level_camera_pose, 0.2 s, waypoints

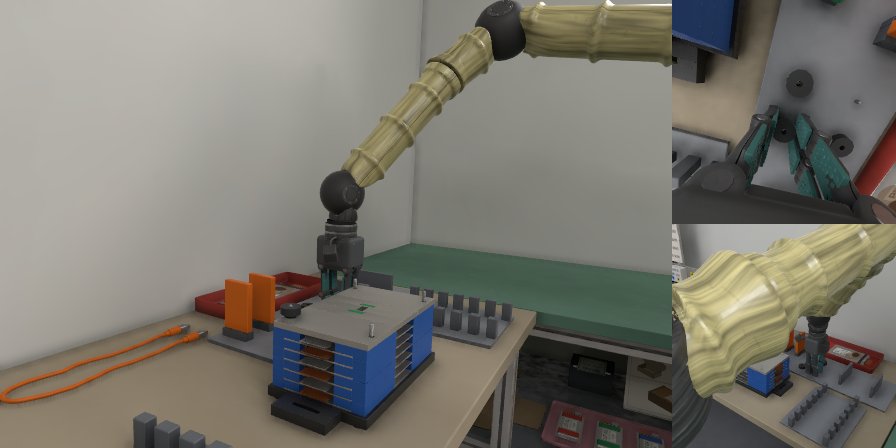R 14 281 873, 0 100 0, -84 0 54, 24. Base. Camera 1130, 0 13 99, 100 -3 0
R503570468500600500416500554024 B500500500

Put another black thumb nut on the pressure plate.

R505560466501600500416501554021
